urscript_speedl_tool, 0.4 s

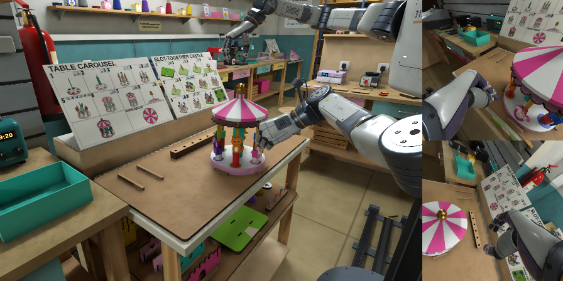R 98 91 1024, 0 100 -1, -99 0 -17, 40, tips 15 20 125, 24 74 125, 7 74 126, -10 40 66, -22 39 59. L 158 317 731, -21 82 54, 94 1 35, 0, tips 9 -52 121, 19 -42 122, 6 -46 63, -10 -43 56, -22 -42 51. Base. Camera 471, 0 39 92, 100 0 0

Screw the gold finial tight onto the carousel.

speedl(in_tool([-0.037, -0.004, -0.009, 0.00, 0.00, 0.00]), a=5) # right
rq_move(150) # right
set_thumb([0.000, 0.000, 0.000]) # right
set_index([0.000, 0.000, 0.000]) # right
set_middle([0.000, 0.000, 0.000]) # right
set_ring([0.000, 0.000, 0.000]) # right
set_little([0.000, 0.000, 0.000]) # right
speedl(in_tool([0.000, 0.000, 0.000, 0.00, 0.00, 0.00]), a=5) # left
rq_move(255) # left
set_thumb([0.000, 0.000, 0.000]) # left
set_index([0.000, 0.000, 0.000]) # left
set_middle([0.000, 0.000, 0.000]) # left
set_ring([0.000, 0.000, 0.000]) # left
set_little([0.000, 0.000, 0.000]) # left
set_base([0.000, 0.000, 0.000])
